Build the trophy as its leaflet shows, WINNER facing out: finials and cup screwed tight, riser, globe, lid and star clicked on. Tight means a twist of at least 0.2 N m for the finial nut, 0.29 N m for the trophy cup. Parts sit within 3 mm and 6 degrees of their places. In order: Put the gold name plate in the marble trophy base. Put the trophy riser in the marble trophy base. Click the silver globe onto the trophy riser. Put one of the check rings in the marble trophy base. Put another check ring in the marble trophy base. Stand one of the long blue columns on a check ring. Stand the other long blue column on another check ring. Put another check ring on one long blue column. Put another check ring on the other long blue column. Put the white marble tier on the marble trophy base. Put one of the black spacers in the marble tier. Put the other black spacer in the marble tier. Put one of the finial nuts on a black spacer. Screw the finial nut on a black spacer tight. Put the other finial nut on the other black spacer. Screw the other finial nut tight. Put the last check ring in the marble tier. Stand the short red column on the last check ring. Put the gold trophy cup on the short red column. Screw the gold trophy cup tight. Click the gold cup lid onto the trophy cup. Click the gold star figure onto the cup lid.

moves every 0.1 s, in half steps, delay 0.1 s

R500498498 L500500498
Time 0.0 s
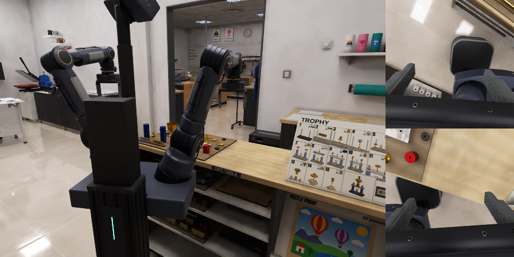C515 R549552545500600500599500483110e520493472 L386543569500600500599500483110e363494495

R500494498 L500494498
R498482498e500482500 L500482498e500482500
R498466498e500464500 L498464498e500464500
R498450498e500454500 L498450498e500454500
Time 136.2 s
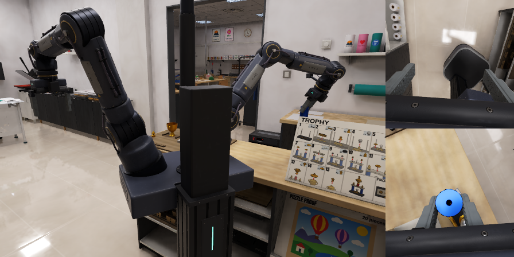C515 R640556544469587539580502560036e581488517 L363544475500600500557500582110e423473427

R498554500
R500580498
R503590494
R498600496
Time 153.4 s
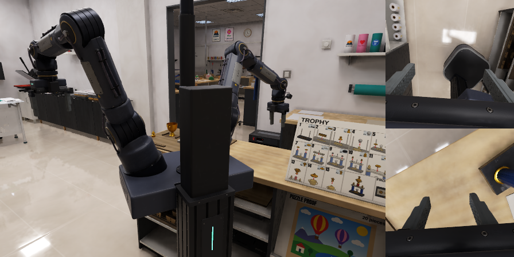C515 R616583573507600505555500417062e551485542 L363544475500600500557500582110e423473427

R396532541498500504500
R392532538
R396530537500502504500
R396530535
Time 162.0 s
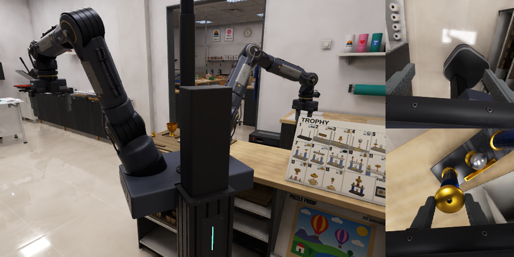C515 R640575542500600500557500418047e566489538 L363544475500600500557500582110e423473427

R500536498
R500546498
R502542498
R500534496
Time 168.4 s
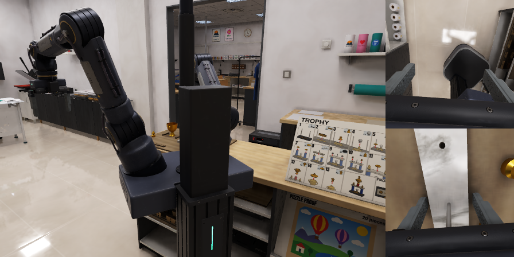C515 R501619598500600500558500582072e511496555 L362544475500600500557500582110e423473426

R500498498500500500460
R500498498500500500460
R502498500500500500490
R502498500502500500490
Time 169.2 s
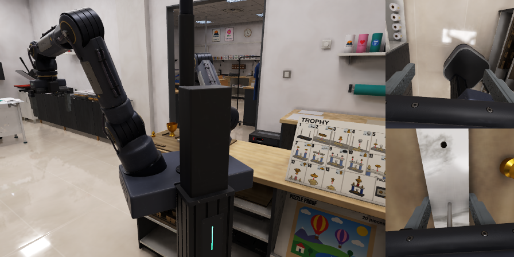C515 R500617598500600500557500582058e512496554 L363544476500600500557500582110e423473426

R502454498
R500470498
hold
hold
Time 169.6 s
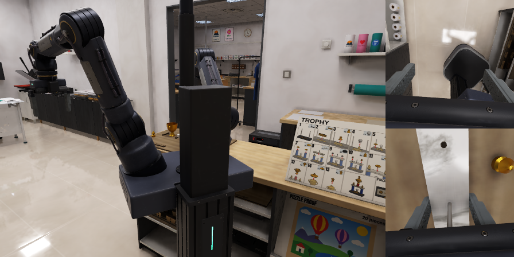C515 R500610598500600500557500582058e513491550 L363544475500600500557500582110e423473426

hold
R511468495
R525442488
R548426478500498502500e540454453
R567428468e553454449
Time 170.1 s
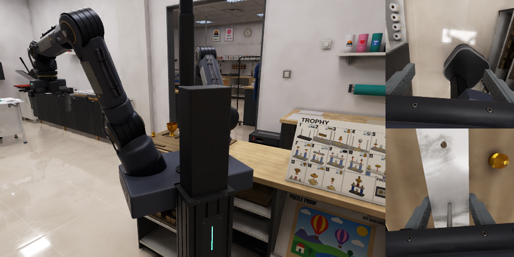C515 R503604597500600500557500582058e516487546 L362544476500600500557500582110e423473426

R584428461500498500500
R592432458500496500500
R598438459
R598446461498498500500
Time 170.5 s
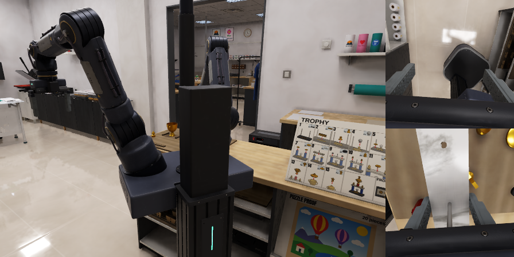C515 R519590590499600500555500583058e530477534 L363544475500600500557500582110e423473426

R600454459498498498500
R600458457500496498500
R602458457500496500500
R602454457
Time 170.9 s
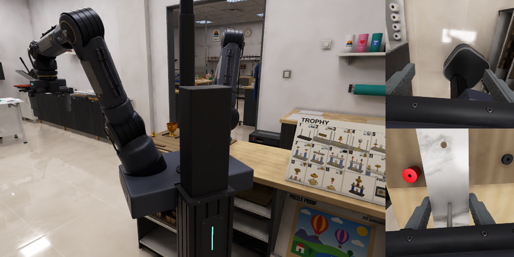C515 R539581582500600500553500585058e544473521 L363544476500600500557500582110e423473427

R606454459500498500500
R606458461500496498500
R608462462500496498500
R604464461
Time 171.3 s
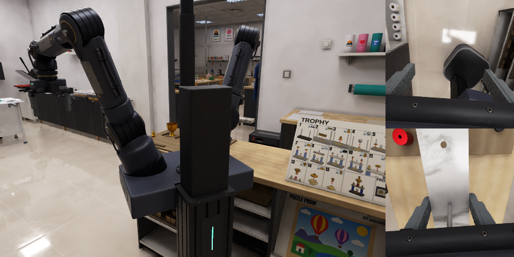C515 R560573574499600500551501586058e556472508 L363544475500600500557500582110e423473427

R604466455500498500500
R605468451500496500500
R607474449
R607480453500498500500
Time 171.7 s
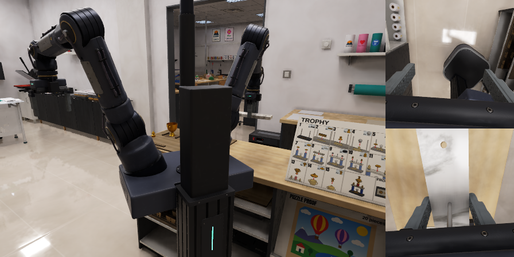C515 R584566564499600500549501587058e562473497 L363544475500600500557500582110e423473427

R606486455500496498500
R606488459500496498500
R604488459498498500500
R608486458498498500500
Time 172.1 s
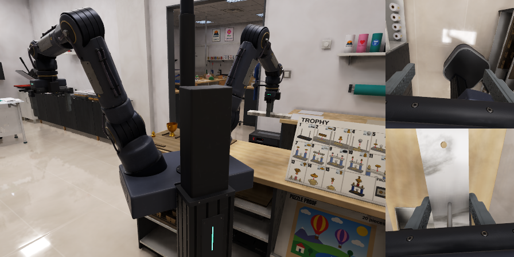C515 R604564556499600500547501588058e560472500 L363544475500600500557500582110e423473427

R604490459500496498500
R600494463500496496500
R598496463
R600498459500498498500
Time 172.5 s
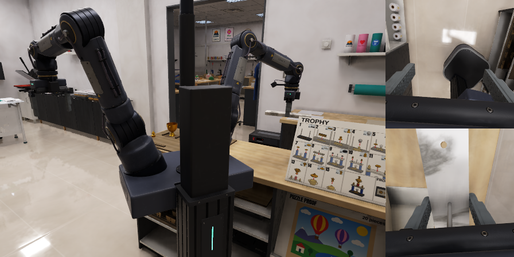C515 R625562548499600500545501589058e556477525 L363544476500600500557500582110e423473427

R604502455500496500500e573566557
R609506452
R597514453500498498500
R580520455
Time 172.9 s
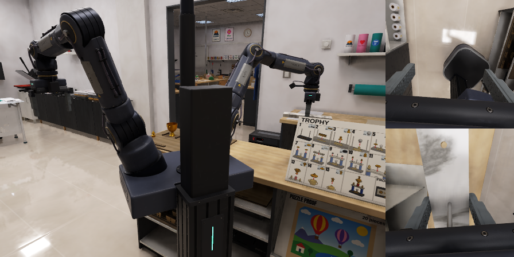C515 R649564539498600500543501590058e575494537 L363544476500600500557500582110e423473427

R553524469
R526528484
R506522497
R498508500
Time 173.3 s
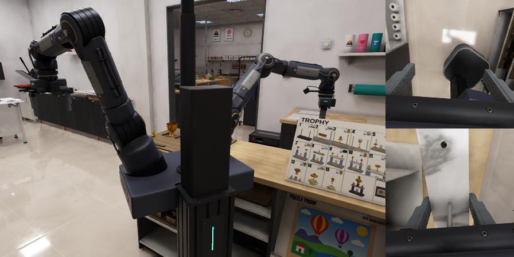C515 R659570534499600500542501591058e582499537 L363544475500600500557500582110e423473427

hold
hold
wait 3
R494494497
hold
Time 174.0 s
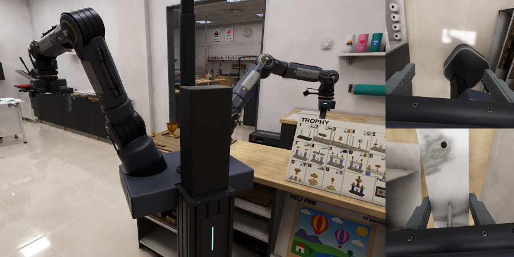C515 R659572534499600500543501591058e582500537 L363544475500600500557500582110e423473427

hold
hold
R500496500500498500500
R500500502
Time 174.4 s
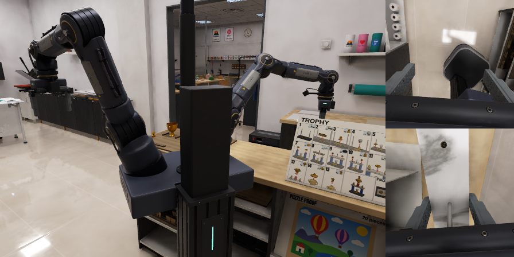C515 R659572534499600500542501591058e582500537 L363544475500600500557500582110e423473427

R500502502500498498500
R500502500
R498502500
R498504500
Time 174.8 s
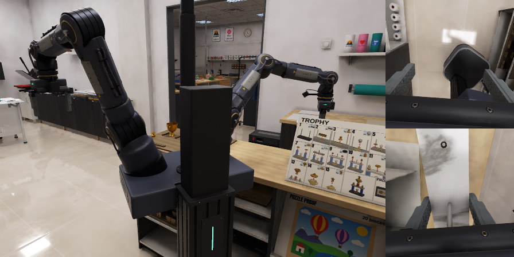C515 R659573534500600500541500591058e582500537 L363544475500600500557500582110e423473427

R498502500
hold
hold
hold
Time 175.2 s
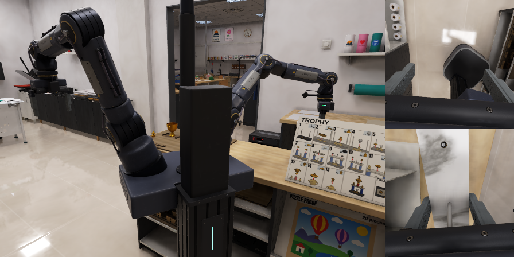C515 R659574534501600499542500591058e582500538 L363544475500600500557500582110e423473427

R500488500
R500480500
R500478500
hold
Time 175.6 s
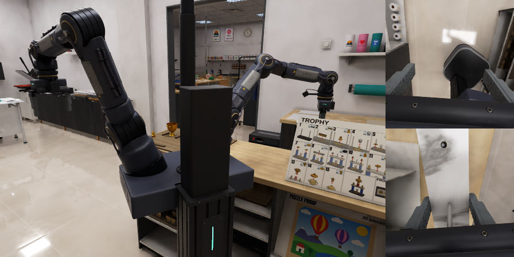C515 R659572535500600500541500591058e582500537 L363544475500600500557500582110e423473427

hold
hold
R496498496
R494500495500502502500
R494500495
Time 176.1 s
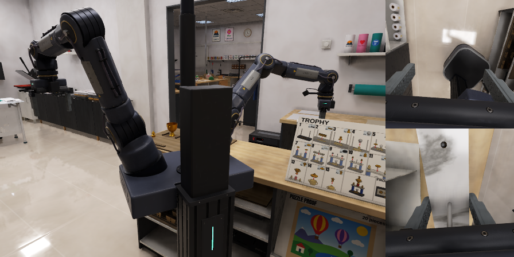C515 R659572534500600500541500591058e582500537 L363544475500600500557500582110e423473427

hold
R496498498
R498500500
R498504498
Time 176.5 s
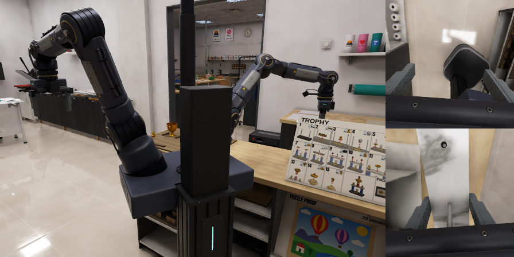C515 R658573534499600500542501591058e582500537 L363544475500600500557500582110e423473427

R498506498
hold
Re499506506
hold
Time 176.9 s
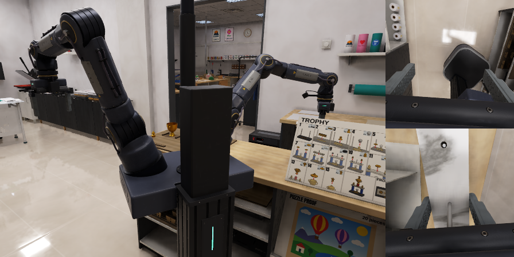C515 R658574534499600500542501591058e582500537 L363544475500600500557500582110e423473427

hold
R496510500
R496524500
R496530500
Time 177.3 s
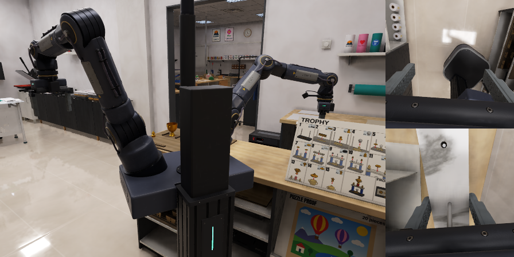C515 R658575534499600500542501591058e582501538 L363544475500600500557500582110e423473427

R496528500
R496522498
R496516498
R496506498
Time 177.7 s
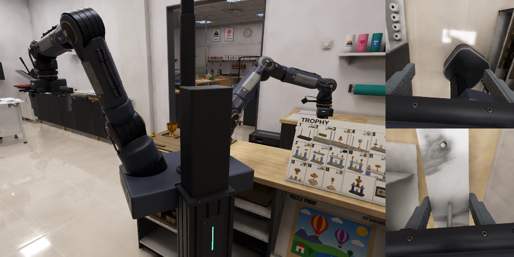C515 R658582534499600499542501591058e583503539 L363544475500600500557500582110e423473427

hold
hold
R496502498500500502514
R496502498500500502511
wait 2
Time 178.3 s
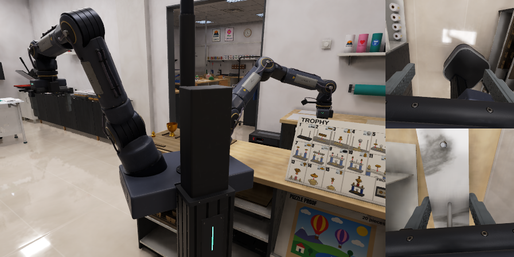C515 R658583534500600500542500591058e583503539 L363544475500600500557500582110e423473427

hold
hold
R500494500
R498472500
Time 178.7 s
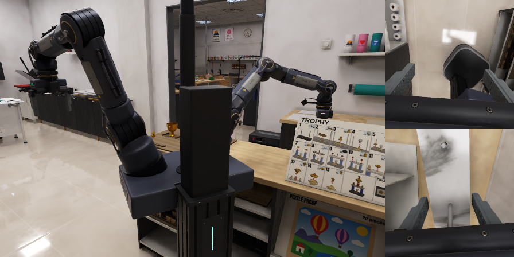C515 R658583534499600500542501591069e583504539 L363544475500600500557500582110e423473427

R491446505500502500500
R470432519502514500500
R448438537502526502500e449458507
R433454554502534502500e439458513
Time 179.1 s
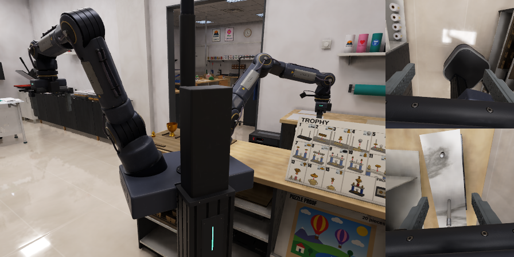C515 R654573537499600501548500588069e580499538 L363544475500600500557500582110e423473427

R424470561502538504500e435460510
R420480563502540504500e435462504
R420486563502540504473e438466502
R424496563502540502500e442472503
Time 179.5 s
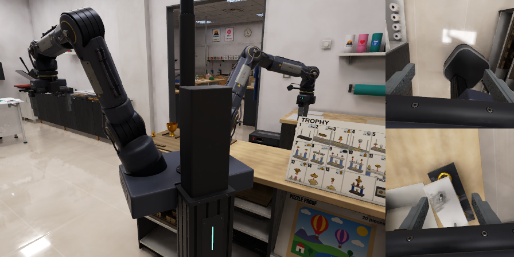C515 R637567551497600502572500570069e564489540 L363544475500600500557500582110e423473427

R422502565504540502500e442476503
R420508565504540502500
R416512565504540502500
R414514562502540502500
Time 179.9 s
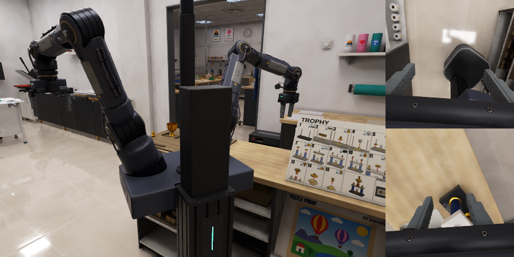C515 R623568563497600505587500549047e554485540 L363544475500600500557500582110e423473427

R414514560502538502500e439492513
R414516560504540502500e436500518
R418520561504540502500e436506520
R422526559504540502500e440512525
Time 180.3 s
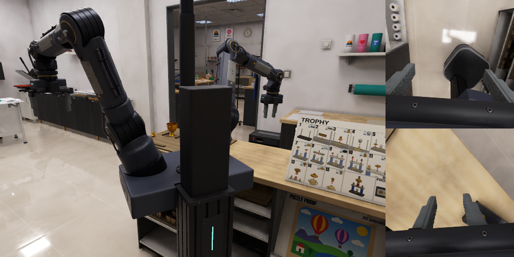C515 R605571576498600508597500522042e542483542 L363544475500600500557500582110e423473427

R426532560504538500500e439516529
R428538560504538500500e439522531
R428540562504540500500e439530533
R426540560504540500500e435534530
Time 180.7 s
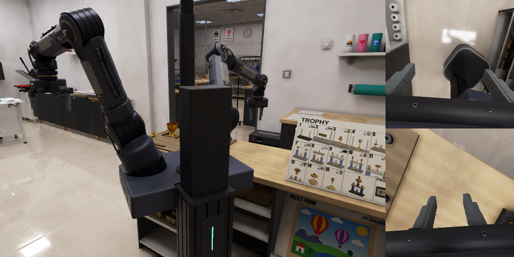C515 R589579589500599511600500494042e529486548 L363544475500600500557500582110e423473427

R428538558504540500500e435536528
R428544560504540500500e435544528
R432548562504540498500e437550528
R434548560504538498500e439554527
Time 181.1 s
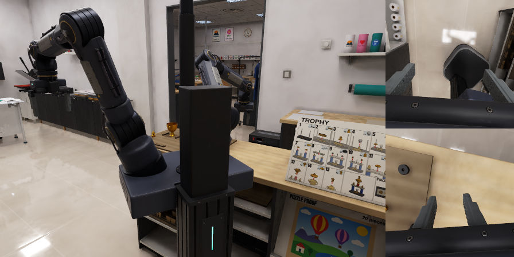C515 R574588602504599512594500466042e515495554 L363544475500600500557500582110e423473427

R432546558504538498500e440556525
R435548556504540498500e442560521
R435550552504540498500e444562519
R440552547504534498500e452562516
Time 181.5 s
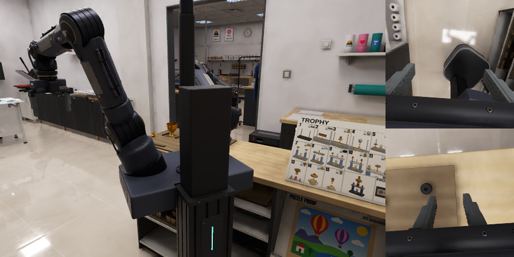C515 R560598614510599513581500441042e502506559 L363544475500600500557500582110e423473426

R444554541504528500500e461560514
R463550527502516500500
R487538513
R500524504
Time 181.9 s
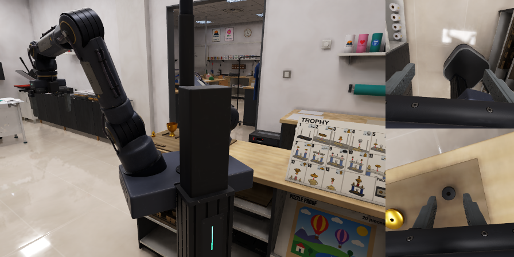C515 R551610622512598512570500429042e494520563 L362544475500600500557500582110e423473426

hold
hold
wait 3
R504498498
hold
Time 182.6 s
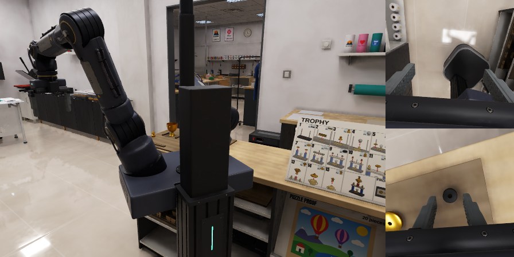C515 R551611622512598513570500429042e495520563 L363544475500600500557500582110e423473426

R504498498500502500500
hold
hold
R498520498
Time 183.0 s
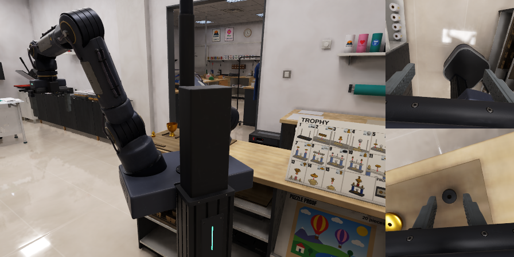C515 R551611622512598513570500428042e495520563 L363544475500600500557500582110e423473426

R498540500500498500500
R500546500
R502536500
R502520500
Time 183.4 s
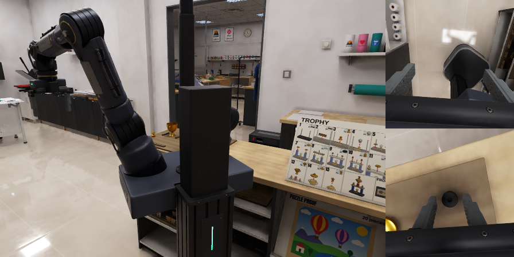C515 R551617622512598512570500429042e495523565 L363544475500600500557500582110e423473426

hold
R500502498500500500460
R500502498500500500460
R500502498500500500460
hold
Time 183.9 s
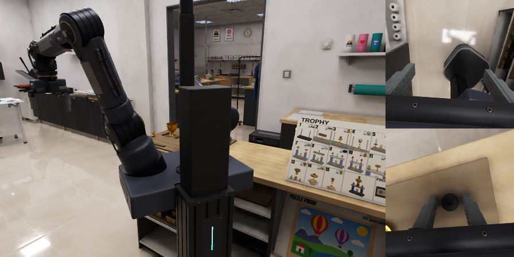C515 R551619622512598513570500429042e496524566 L363544475500600500557500582110e423473426

R502502498500500500463
hold
R502498498
R500478498e494494495
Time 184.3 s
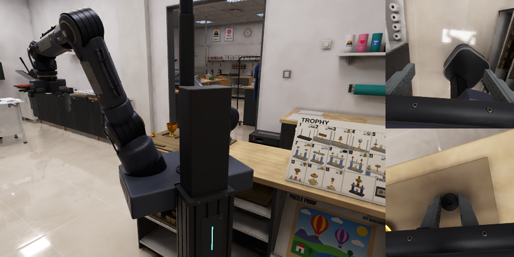C515 R551619622512598513570500429027e496524566 L362544475500600500557500582110e423473426

R500454498e493482489
R500446498e495476488
R500456498
R500476498
